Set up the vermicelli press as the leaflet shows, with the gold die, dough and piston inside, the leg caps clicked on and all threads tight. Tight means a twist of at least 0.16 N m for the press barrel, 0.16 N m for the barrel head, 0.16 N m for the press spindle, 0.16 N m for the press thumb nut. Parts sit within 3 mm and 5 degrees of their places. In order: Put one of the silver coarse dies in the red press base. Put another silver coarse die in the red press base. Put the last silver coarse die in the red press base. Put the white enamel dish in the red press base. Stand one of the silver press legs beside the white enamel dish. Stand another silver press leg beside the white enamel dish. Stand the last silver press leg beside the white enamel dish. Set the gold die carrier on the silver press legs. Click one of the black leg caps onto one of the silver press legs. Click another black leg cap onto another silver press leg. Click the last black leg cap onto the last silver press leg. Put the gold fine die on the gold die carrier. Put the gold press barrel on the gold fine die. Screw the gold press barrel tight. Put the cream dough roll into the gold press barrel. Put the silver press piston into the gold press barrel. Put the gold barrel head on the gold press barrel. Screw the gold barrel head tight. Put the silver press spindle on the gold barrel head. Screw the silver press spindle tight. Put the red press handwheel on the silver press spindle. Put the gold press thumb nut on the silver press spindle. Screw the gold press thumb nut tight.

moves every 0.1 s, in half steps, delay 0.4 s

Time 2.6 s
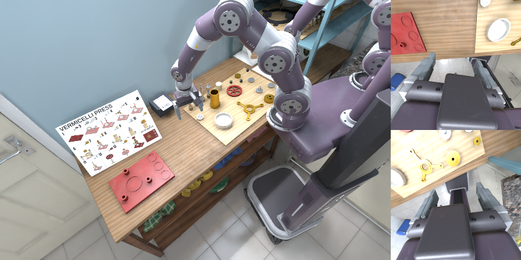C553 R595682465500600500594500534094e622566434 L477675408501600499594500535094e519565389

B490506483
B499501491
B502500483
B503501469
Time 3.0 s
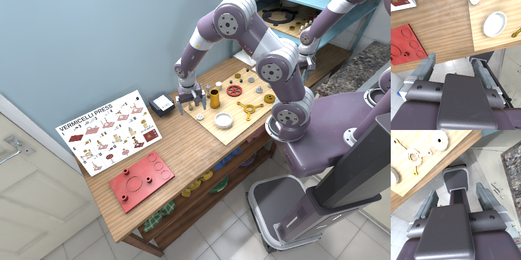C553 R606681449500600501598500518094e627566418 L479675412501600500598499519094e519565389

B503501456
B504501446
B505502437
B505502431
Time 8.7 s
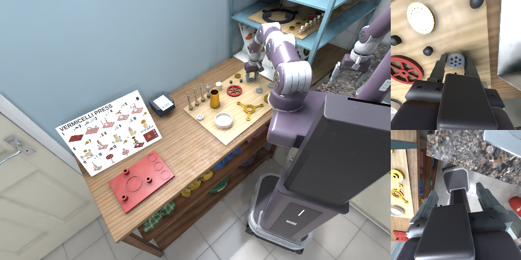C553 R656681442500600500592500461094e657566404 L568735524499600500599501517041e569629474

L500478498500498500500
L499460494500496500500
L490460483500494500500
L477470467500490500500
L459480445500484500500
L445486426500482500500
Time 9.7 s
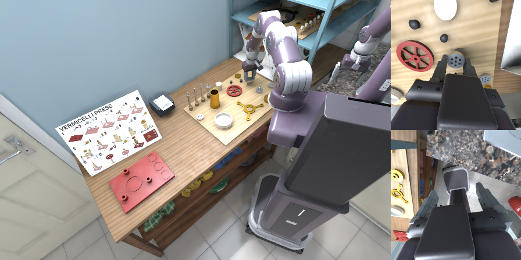C553 R656682442500600500592500461094e657566404 L559727513500600501596500529041e563613471

L433492409498478500500
L431490408500478502500
L431490408500476502500
L433492409498476500500
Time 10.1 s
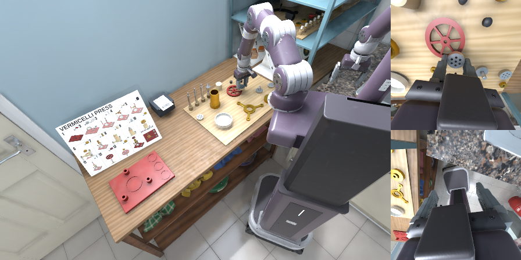C553 R656681442500600500592500461094e657566404 L544725494500600501589499545041e551604466

L431492408498478500500
L431492410500478502500
L435492413500478502500
L438492417498480500500
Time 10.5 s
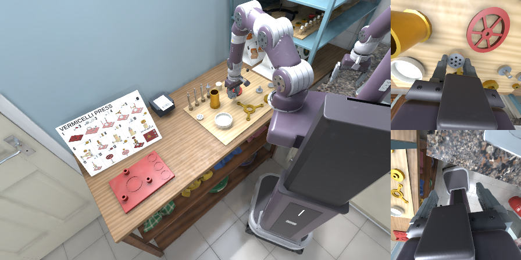C553 R656681442500600500592500461094e657566404 L527724472501600501579499561041e538599457

L451494434498484500500
L467496454500488500500
L484496476
hold
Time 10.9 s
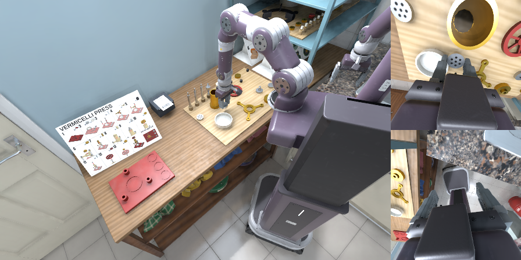C553 R656681442500600500592500461094e657566404 L515722456500600501570499572041e524597445

hold
hold
L500498498 B499501499
B492505498
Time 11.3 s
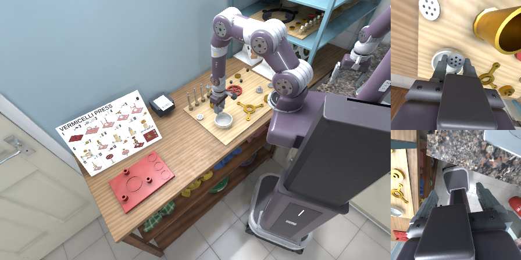C553 R656681442500600500592500461094e657566404 L510722450500600501566499575041e520596441

B479512496
B467519493
B463521492
B467519493
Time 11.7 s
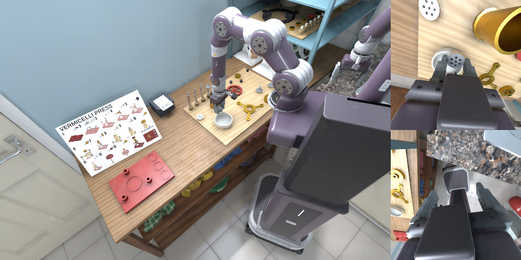C553 R656682442500600500592500460094e656566403 L510722450500600500566500575041e519596440

B478513496
hold
hold
L512498505498500502500
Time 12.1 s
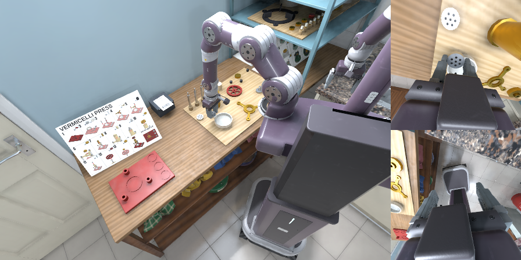C553 R641681428501600501591499458094e643566392 L495722440501600501568498574041e507596432

L500498498
hold
hold
L500498498
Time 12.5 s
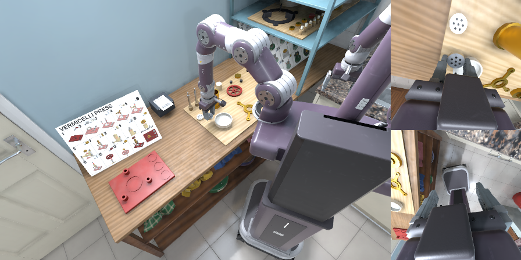C553 R643682429500600500591500458094e642566391 L497722441500600500568500574041e506596431

hold
hold
hold
L490498483500496500500
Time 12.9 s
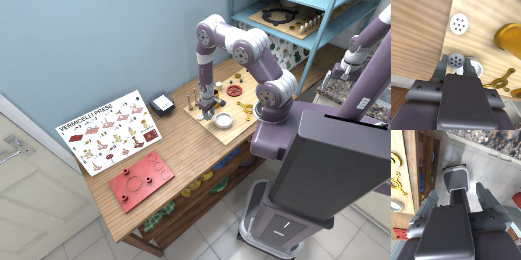C553 R641681429501600501591500458094e641566391 L496722441500600500568500574041e505596431

L475500465500492500500
L459500445500486500500
L447500428500482500500
L440500419500478500500
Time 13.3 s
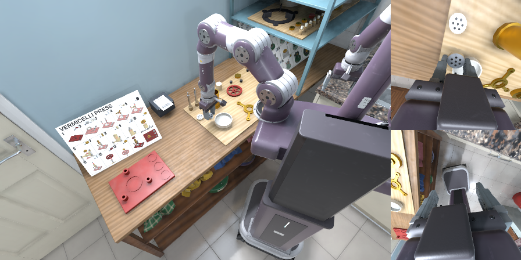C553 R642682429500600500591500458094e641566391 L495722440500600500567500574041e505596430

L439502415500478502500
L439502415500478502500
L439502413498478502500
L439502413498478502500
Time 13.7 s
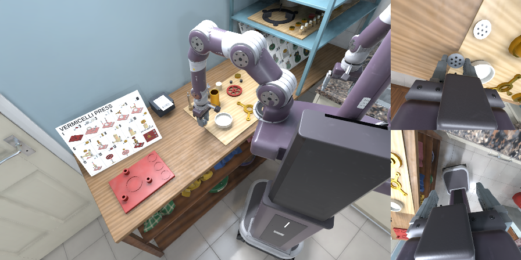C553 R642681429500600500591500458094e641566391 L482723424501600501555499584041e496597418

L437502415498478502500
L436500417498478500500
L437500415500478500500
L439502415500478502500
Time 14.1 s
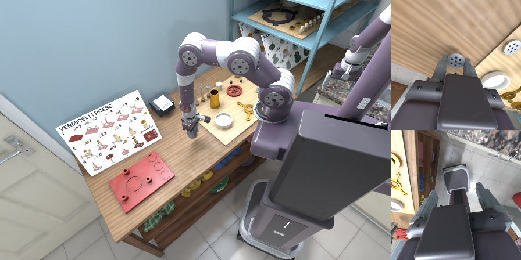C553 R642681429500600500591500458094e641566391 L470724408500600501542499591041e487599403

L439502415498476502500
L437500415498476502500
L438502417498478502500
L442506422498480502500
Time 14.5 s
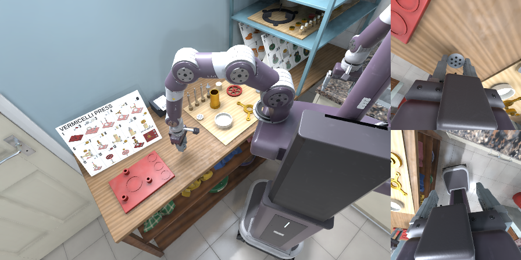C553 R642681429500600500591500458094e641566391 L454725388500600501525499597041e482602388

L445510428498480502500
L459516447498486502500
L477518467
L492510485500498502500
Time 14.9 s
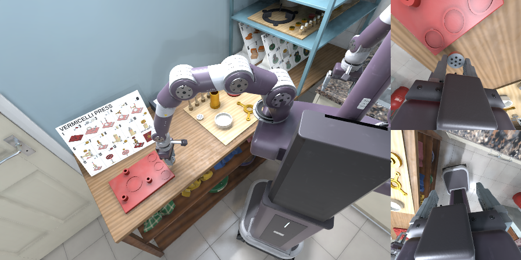C553 R642681429500600501591500458094e641566391 L441726371500600501508499600041e480609376

hold
hold
hold
hold
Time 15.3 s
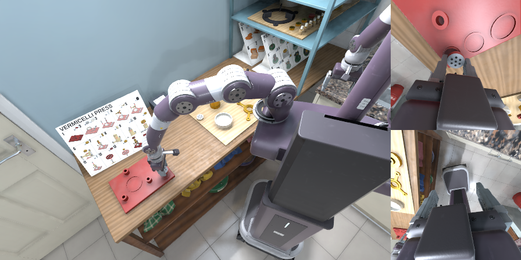C553 R642681428500600501591500458094e641566391 L436729365500600500504500600041e478616371

hold
L502500502
hold
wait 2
L502498498
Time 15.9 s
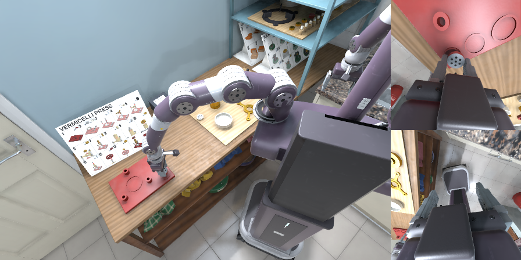C553 R642681428500600501591500458094e641566391 L436729365500600500504500600041e478617371

L502500496
L505502492
L505502492
L505504492
L505504494
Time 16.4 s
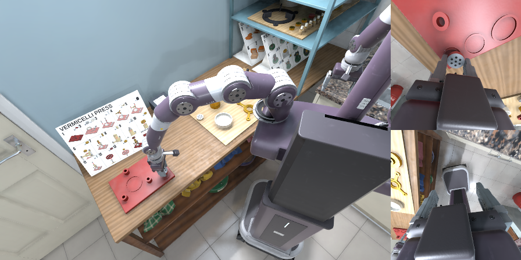C553 R642681429500600501591500458094e641566391 L436730365500600500504500600041e478617371

L504504496
L502506498
L502506498
L502506498
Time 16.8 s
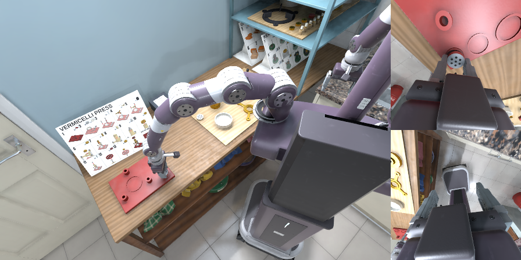C553 R642681428500600501591500458094e641566391 L437731363500600500504500600041e478618370

L502508500
L502506500
L502504500
hold
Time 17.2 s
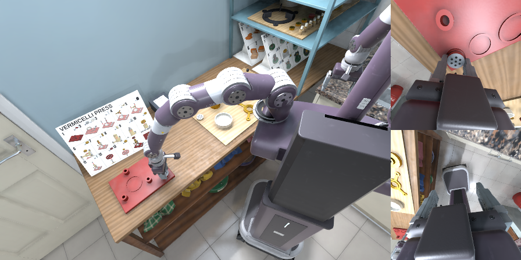C553 R642681429500600501591500458094e641566391 L437733363500600500504500600041e478620370

hold
hold
L500498500
hold
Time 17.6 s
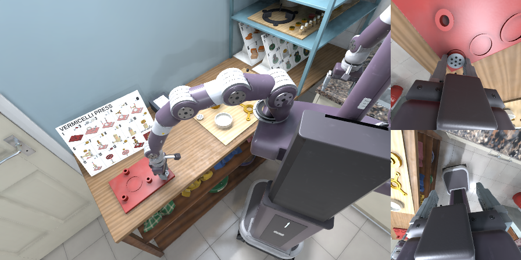C553 R642681429500600501591500458094e641566391 L437734363500600500504500600041e478621370

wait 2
L502498500500500500514
L502500500500500500512
L504502500
hold
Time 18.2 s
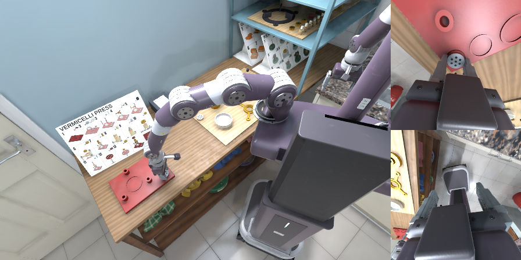C553 R642681429500600501591500458094e641566391 L437734363500600500504500600041e478620370

hold
hold
hold
L502486500
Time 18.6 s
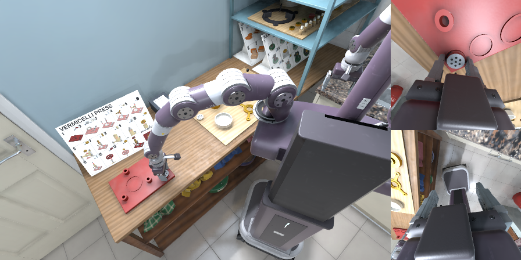C553 R642681428500600501591500458094e641566391 L437734363500600500504500600053e478621370

L504468502
L518458516500506500500
L540460536500516500500
L561470555500522500500
L574482566500528500500
L581492571500530498500
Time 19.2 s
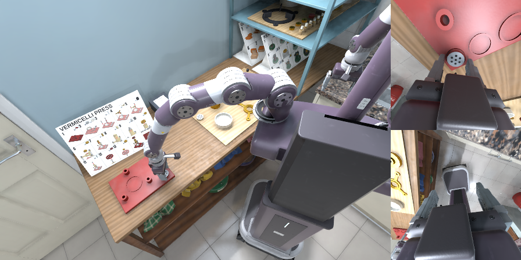C553 R642681428501600501591500458094e641566391 L437730363500600500504500600053e479615371

L583496575500530498500
L581498575500528498500
L583498573500528498500
L583496573500530498500
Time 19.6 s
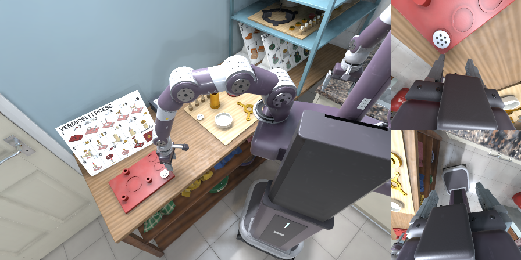C553 R642681429501600501591500458094e641566391 L453725378499600500525500597053e482604379

L583496575502530500500
Re500500498 L583498575502530500500e517490572
L583498573500530498500e518494576
Re500498500 L583498573500530498500e527496583
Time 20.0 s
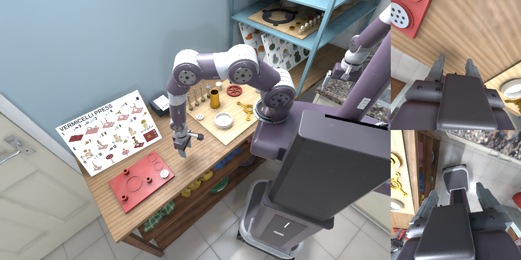C553 R642681429501600501591500458094e641566391 L471724393500600499545501589053e486599392

L581498573500530500500
L581498573502528500500
L583498573502530498500
L583498575502530498500
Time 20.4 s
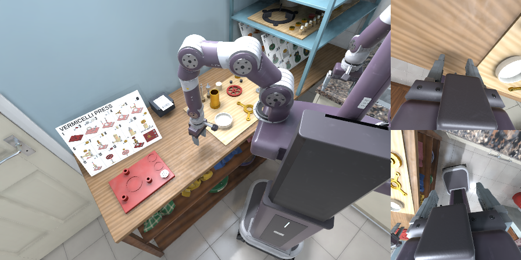C553 R642681429501600500591500458094e641566391 L486724408500600500562501579053e492596409

L583498573502530498500
L583498573502530498500
L581496573502530498500
L581496573502528498500
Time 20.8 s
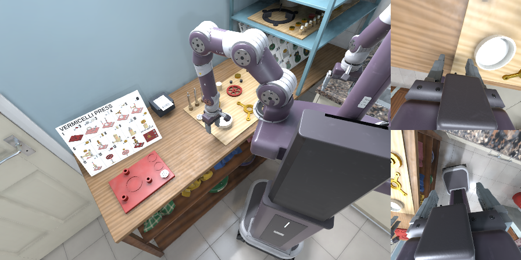C553 R642681429501600500591500458094e641566391 L504723423499600499578501563053e505596428

L581496573502528498500
L581498571502532498500
L577498570504534498500
L577496572508534499500
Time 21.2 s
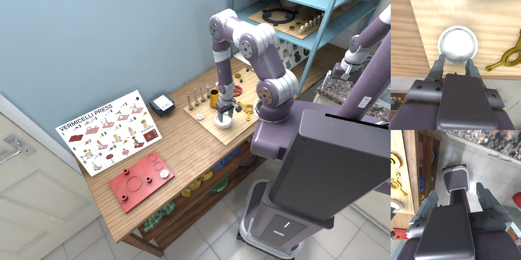C553 R642681429501600500591500458094e641566391 L522723439499600499590501544053e524596443

L579496573508534501503
L577496568508534501500
L572496564508534501496
Re500500502 L570496564508536499500e555510496
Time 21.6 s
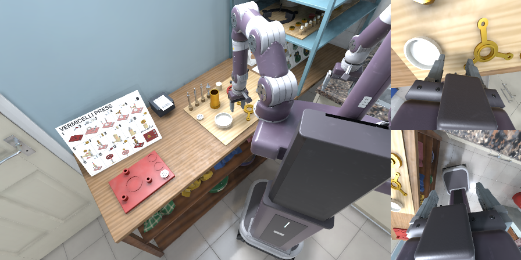C553 R642681429500600500591500458094e641566391 L541723457499600502598500519053e542596450

Re500500504 L574496566508536499500e551516489
L577494568508536499500e551516497
Re500502502 L581494571508538497500e548520503
L583496573508536497500
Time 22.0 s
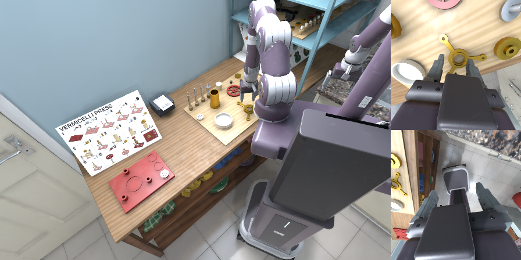C553 R642681429500600500591500458094e641566391 L556723471500600507600500493052e556597452

L583496573508534497500
L585498575508534497500
L585500573507534495500
L578504566507530495500
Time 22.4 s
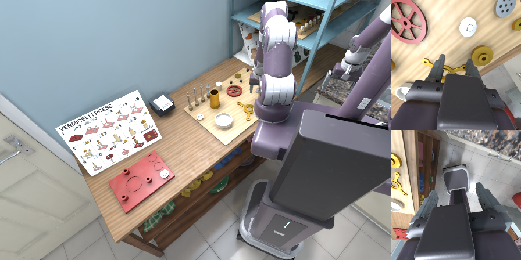C553 R642681429500600500591500458094e641566391 L573722486504599512594500466052e566601452

L566512557507524495500
L546522539506518497500
L524528521504510498500
L509522507
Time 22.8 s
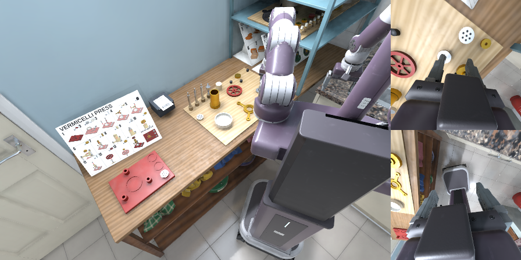C553 R642681429500600500591500458094e641566391 L591723502509599514583500445052e574609454

hold
L500500498502500498500
hold
hold
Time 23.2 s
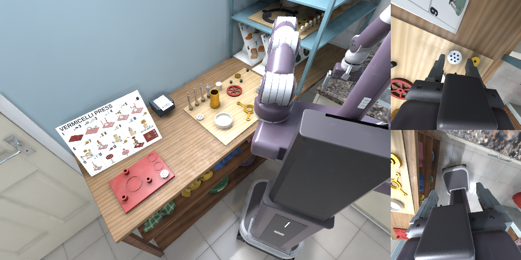C553 R642681429500600500591500458094e641566391 L597728508512598515578500438052e577618456

hold
hold
hold
hold
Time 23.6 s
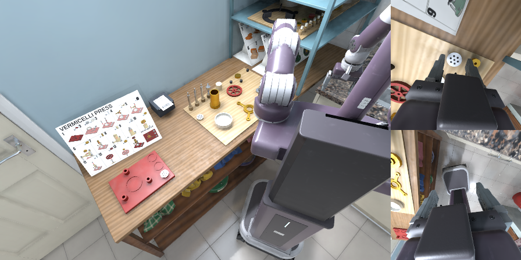C553 R642681429500600500591500458094e641566391 L597728508513598516578500438052e577618456

hold
L498512496
L496526498
L496528498
L498522498
L498512498
L498502498500502500500
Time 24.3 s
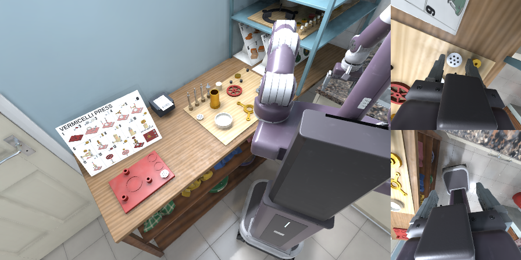C553 R642681429500600500591500458094e641566391 L597732508513598516578500438052e577621456

hold
L500498498500500500478
hold
hold
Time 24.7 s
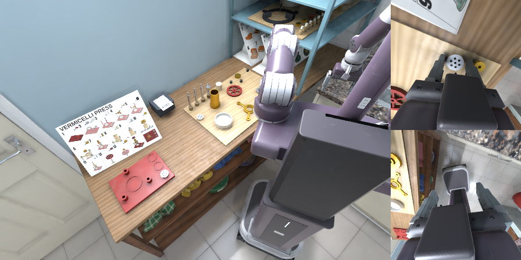C553 R642681429500600500591500458094e641566391 L596735508513598516578500437052e577624457

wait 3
L498478496
L495456493500496500500
L478442480500488500500
L457438465500482500500
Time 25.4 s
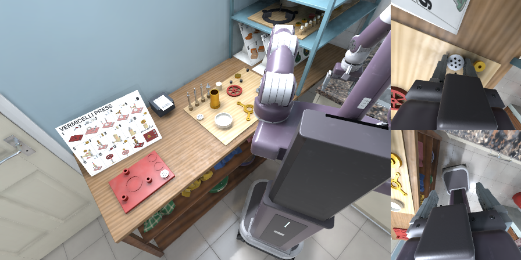C553 R642681429500600500591500458094e641566391 L596735508513598516578500437041e577624457

L441450452500478500500
L429470444498474500500
L420486437498470500500
L415496433498466500500
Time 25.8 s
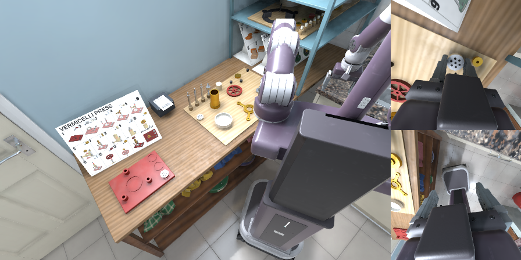C553 R642682429500600500591500458094e641566391 L591724504512598518583500444041e574611455

L411500430500464502500
L409502428500464502500
L411502428500462500500
L415502429500462500500
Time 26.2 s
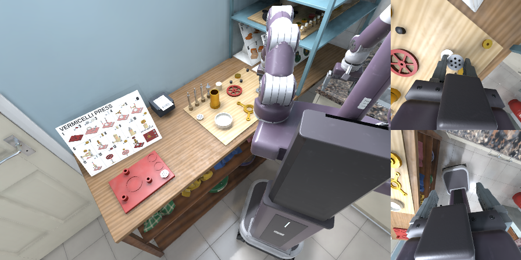C553 R642681429500600500591500458094e641566391 L575720492508598519593499463041e565601450

L419502433498462502500
L422502438498462502500
L426502440500462502500
L428502440500462502500
